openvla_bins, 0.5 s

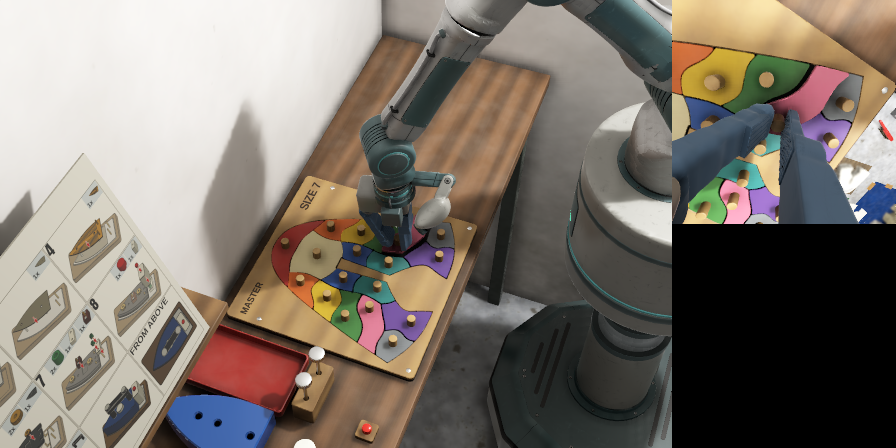R 114 27 1638, 14 59 80, 97 8 -23, 13. Camera 1336, -5 -63 -78

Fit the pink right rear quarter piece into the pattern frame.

129 131 131 128 126 129 24
